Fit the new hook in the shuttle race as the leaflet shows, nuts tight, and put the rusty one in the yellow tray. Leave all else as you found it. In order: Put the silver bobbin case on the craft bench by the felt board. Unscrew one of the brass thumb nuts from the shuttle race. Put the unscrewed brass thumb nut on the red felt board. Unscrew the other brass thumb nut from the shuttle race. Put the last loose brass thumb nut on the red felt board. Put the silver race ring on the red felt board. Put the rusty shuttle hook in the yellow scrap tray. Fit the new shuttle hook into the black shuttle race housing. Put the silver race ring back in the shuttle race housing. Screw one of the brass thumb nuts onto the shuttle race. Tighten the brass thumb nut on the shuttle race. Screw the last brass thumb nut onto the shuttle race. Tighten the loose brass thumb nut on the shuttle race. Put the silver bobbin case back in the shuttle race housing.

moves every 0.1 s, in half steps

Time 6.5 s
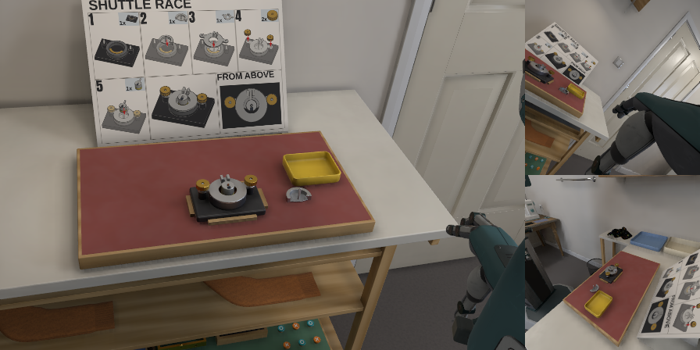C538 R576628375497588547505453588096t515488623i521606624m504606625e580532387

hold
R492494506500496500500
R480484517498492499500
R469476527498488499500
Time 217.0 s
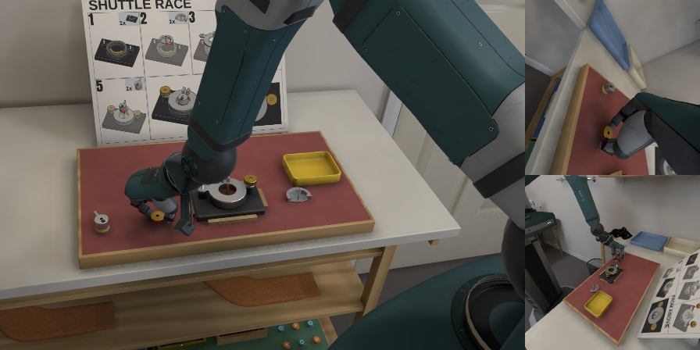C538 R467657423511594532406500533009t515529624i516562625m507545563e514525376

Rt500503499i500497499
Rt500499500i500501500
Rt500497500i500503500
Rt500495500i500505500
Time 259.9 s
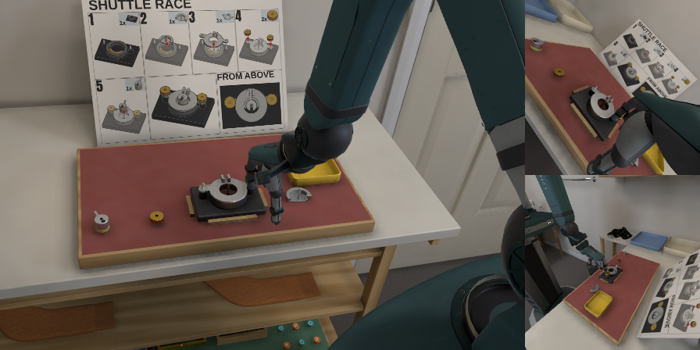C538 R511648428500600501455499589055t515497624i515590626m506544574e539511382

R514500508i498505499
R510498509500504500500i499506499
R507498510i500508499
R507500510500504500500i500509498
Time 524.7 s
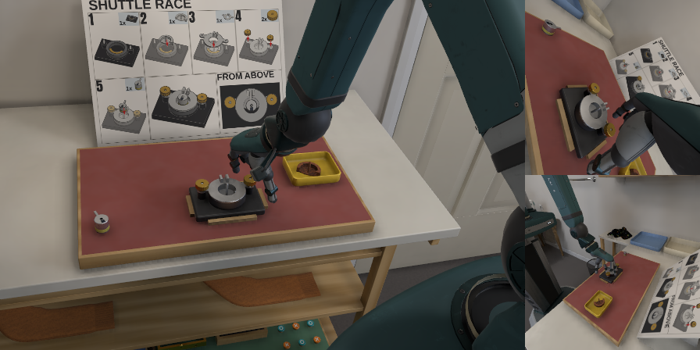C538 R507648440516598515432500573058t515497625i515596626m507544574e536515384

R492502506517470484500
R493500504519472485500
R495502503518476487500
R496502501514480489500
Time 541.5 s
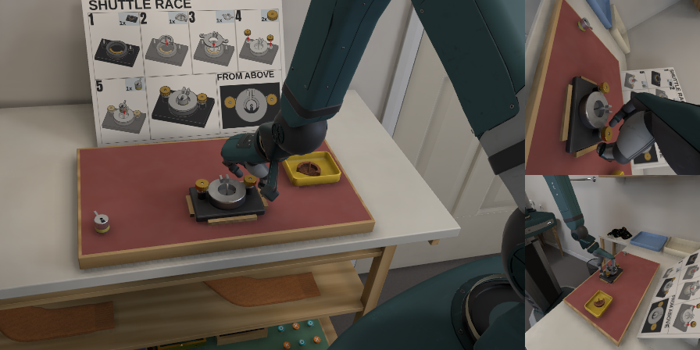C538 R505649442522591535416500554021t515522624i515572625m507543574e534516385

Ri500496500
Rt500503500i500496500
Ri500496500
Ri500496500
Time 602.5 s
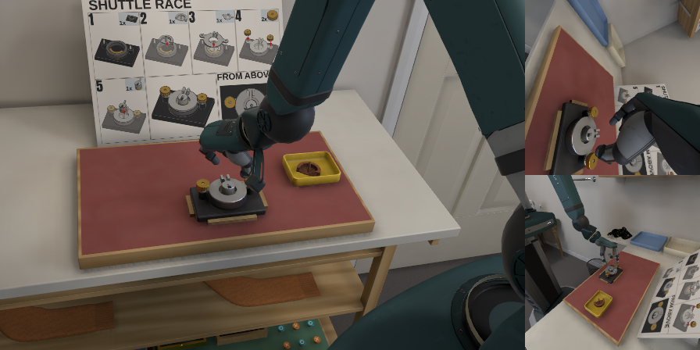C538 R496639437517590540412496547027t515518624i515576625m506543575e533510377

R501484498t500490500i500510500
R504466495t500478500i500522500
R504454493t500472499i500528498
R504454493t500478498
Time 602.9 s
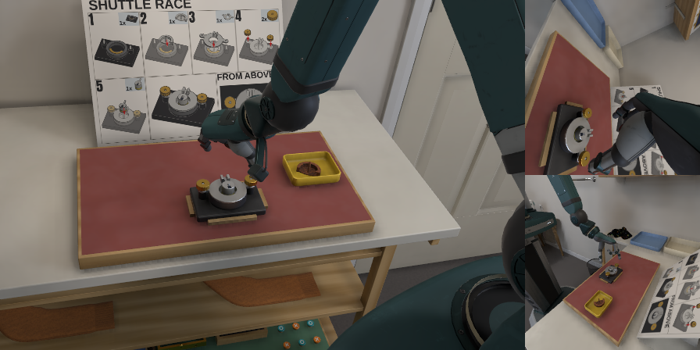C538 R496632436517590540412495547062t515495625i515600625m506543575e535505374

R506454493
R506454493
R507454492
R507456490
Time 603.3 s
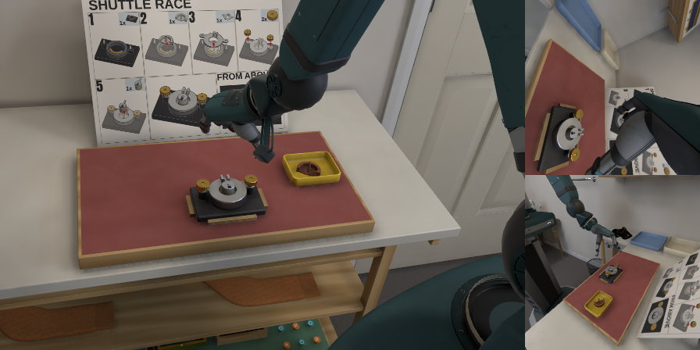C538 R497624435517590540412495547072t515488623i515605624m506543575e539499367

R508456488
R508454486
R509454482
R511454482
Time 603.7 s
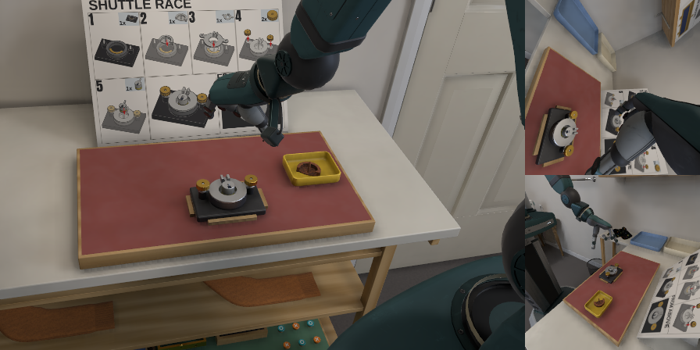C538 R499613431517590540412495547072t515488623i515605624m506543575e544493360

R512454481
R514454481
R515454477
R514456479
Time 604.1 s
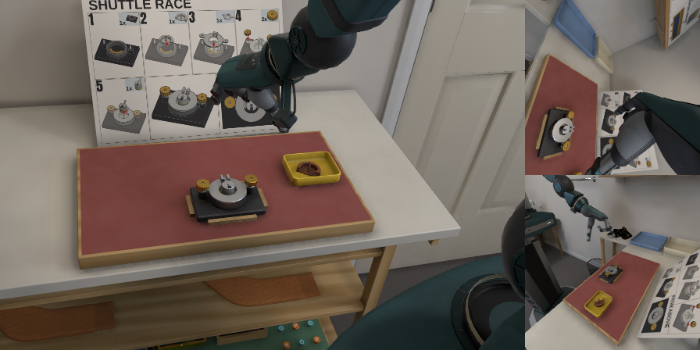C538 R502605428517590540412495547072t515488623i515605624m506543575e550488350

R508472486
R504490495
hold
R499500502500500500500
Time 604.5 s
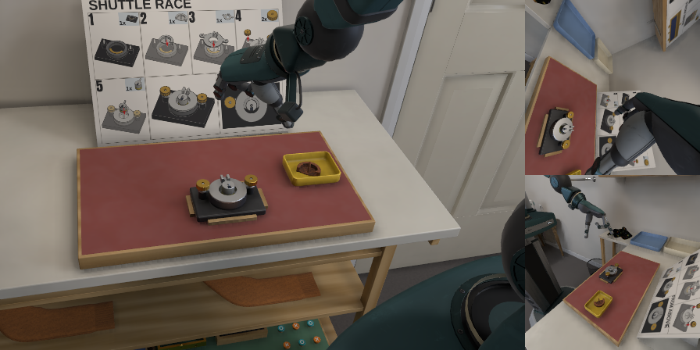C538 R503602426517590540412496547072t515488623i515605624m506544575e553487347

hold
hold
hold
hold
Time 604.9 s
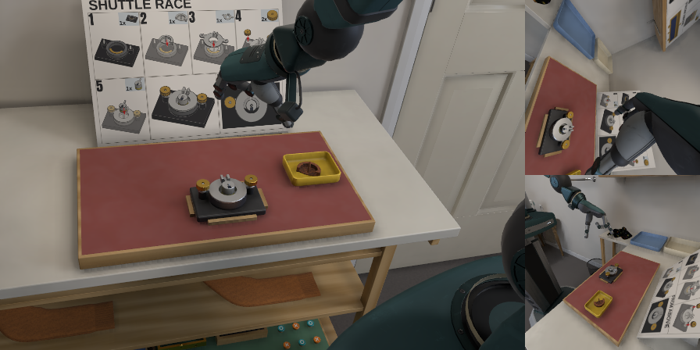C538 R503601426517590540412495547072t515488623i515605624m506543575e553487347

hold
hold
hold
hold
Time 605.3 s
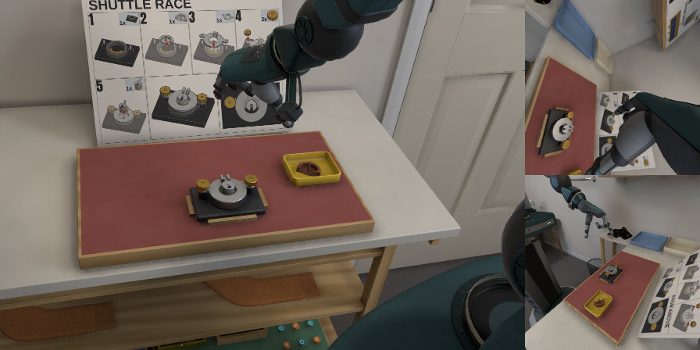C538 R503601426517590540412495547072t515488623i515605624m506543575e553487347

hold
hold
hold
hold
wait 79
done
